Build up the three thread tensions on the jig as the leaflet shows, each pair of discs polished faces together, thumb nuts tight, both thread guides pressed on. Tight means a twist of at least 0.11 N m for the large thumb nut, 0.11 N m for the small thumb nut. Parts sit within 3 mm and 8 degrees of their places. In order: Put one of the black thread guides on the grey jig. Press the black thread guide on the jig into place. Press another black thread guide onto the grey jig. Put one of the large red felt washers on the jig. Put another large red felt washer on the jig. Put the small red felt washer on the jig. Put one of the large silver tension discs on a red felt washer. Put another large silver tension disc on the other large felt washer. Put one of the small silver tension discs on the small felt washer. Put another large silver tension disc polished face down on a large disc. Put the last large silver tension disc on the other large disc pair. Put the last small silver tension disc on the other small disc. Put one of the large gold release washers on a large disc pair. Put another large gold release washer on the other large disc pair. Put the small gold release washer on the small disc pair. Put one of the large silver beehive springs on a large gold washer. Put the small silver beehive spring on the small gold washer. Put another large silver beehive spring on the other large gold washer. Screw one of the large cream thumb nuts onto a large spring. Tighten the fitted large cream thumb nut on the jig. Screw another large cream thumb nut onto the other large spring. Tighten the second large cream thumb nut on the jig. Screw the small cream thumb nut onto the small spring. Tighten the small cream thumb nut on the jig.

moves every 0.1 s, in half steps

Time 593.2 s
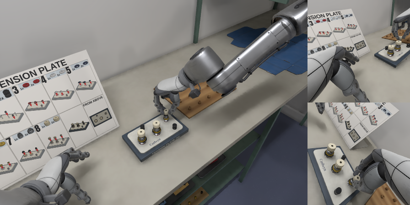C543 R503633381500600501409500541010t516536634i526562636m507561636r489546562e607548390 L445634320537589526531515406104t509510633i525388635m506387635r489387631e405571204

R503498497500554500500t498505498i499495498
R503498497500554500500t498505499e461510509
R503500497502556500500t498505499
R501498496502556499500t498505499m500494497
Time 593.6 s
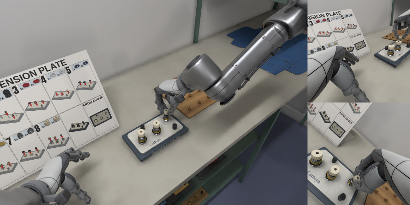C543 R503633381500600501432499573010t516536634i526562636m507561636r489546562e601551392 L445634320537589526531515406104t509510633i525388635m506387635r489387631e405571204

R501498496500554498500t498505498
R501498496500554498500t498505498e439500506
R503498497500554498500t498506499i499496499m499495498
R503498497502554499500t498506499
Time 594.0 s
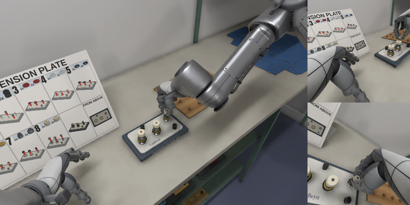C543 R503633381500600500465500594010t516535634i526562636m507561636r489546562e590552393 L445634320537589526531515406104t509510633i525388635m506387635r489387631e405571204

R503498497502554499500t498506499
R503498497500554498500t498505498e437500497
R503498497500554498500t498505498i499495498
R503498497500546498500t497505498
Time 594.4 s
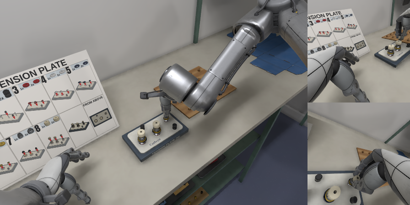C543 R503633381500600500502500600009t516536634i526562636m506560636r489546562e579553393 L445634320537589526531515406104t509510633i525388635m506387635r489387631e405571204

R501498496500534498500t497505498
R501498496500520498500t497505499
Rt497506499
Rt497505499
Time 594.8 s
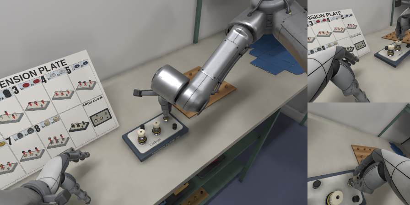C543 R503633381501600500515500599009t516535634i526562636m506560636r489546562e574553393 L445634320537589526531515406104t509510633i525388635m506387635r489387631e405571204

Rt497505499
Rt497505499i499496499
Rt499502499i500498499m500498499
Rt500500499i500501500m500501500
Rt500499500
Rt500499500
Rt500498501i500501500m500501500
Rt500498500i500502500m500502500
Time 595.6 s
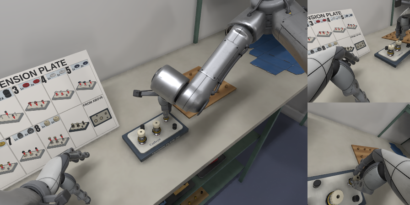C543 R503633381501600500514500599014t516534634i526564636m506563637r489546562e574553393 L445634320537589526531515406104t509510633i525388635m506387635r489387631e405571204

Rt499495500i500507499m500506499r500499501
Rt499493499i500510499m500513498r500498505
Rt499495500i499507500m500510499r500499506
Rt500498500m500505500r500499506
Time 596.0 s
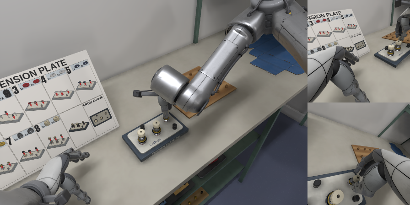C543 R503633381501600500514500599030t515527634i526573635m506574635r489544567e574553393 L445634320538589526531515406104t509510633i525388635m506387635r489387631e405571204

Rt500501500r500499505
Ri500499500
R502500499500488500500t500501500m501499500
R502500499500468500500e524496502
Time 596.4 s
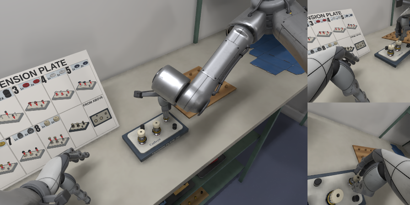C543 R503634381502600500508500600028t515529634i525573635m507573635r489543571e575553393 L445634320538589526531515406104t509510633i525388635m506387635r489387631e405571204

R502498500500444500500
R502496500500426502500
R504498501500414502500e590498503
R504498499500412502500
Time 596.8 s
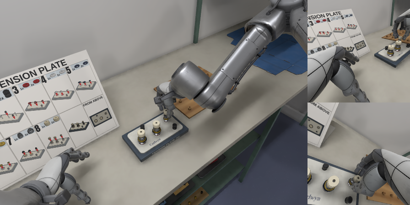C543 R503634381502600501456500590028t515529634i525573635m507573635r489543571e588552394 L445634320538589526531515406104t509510633i525388635m506387635r489387631e405571204

R504498499500412502500
R502498499500412502500
R502496499499410504500e569484486
R502496499499410504500
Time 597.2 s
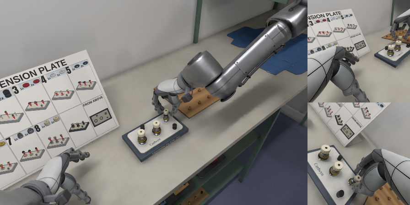C543 R503634381501600502412501547028t515529634i525573635m507573635r489543571e604550392 L446634320538589526531515406104t509510633i525388635m506387635r489387631e405571204

R502498499498410501500
R502498500498412501500e493442486
R500496500498428501500
R500494500500450502500
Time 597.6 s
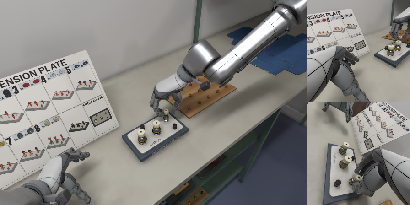C543 R503634381500600501400501493028t515529634i525573635m507573635r489543571e604540389 L445634320537589526531515406104t509510633i525388635m506387635r489387631e405571204

R499496498500466502500
R499498504500472502500e440438484
R501498506500472500500e472484497
R502498500502470499500e502530511
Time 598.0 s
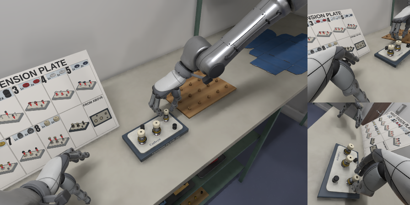C543 R502634382499600501404499472028t515529634i525573635m507573635r489543571e597530387 L445634320538589526531515406104t509510633i525388635m506387635r489387631e405571204

R506500493500454498500
R503498495500440498500
R501496494499428498500
R501496496499418498500
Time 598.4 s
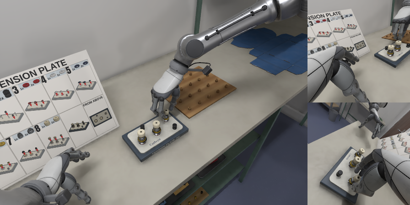C543 R503634381499600502420500439028t515529634i525573635m507573635r489543571e599543391 L446634320537589526531515406104t509510633i525388635m506387635r489387631e405571204

R500498498498412500500e442554517
R500498498498412500500
R500498498499412498500
R502500499501412496500e415530504
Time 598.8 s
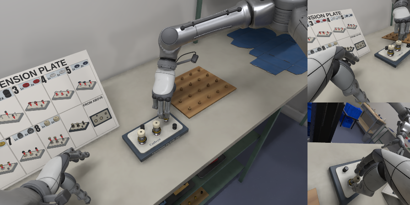C543 R503633380498600500479499402028t515529634i525573635m507573635r489543571e587553394 L445634320537589526531515406104t509510633i525388635m506387635r489387631e405571204

R500500500500410498500
R500498498502410499500e413516496
R500500498503412497500
R502500500503412497500e421504487
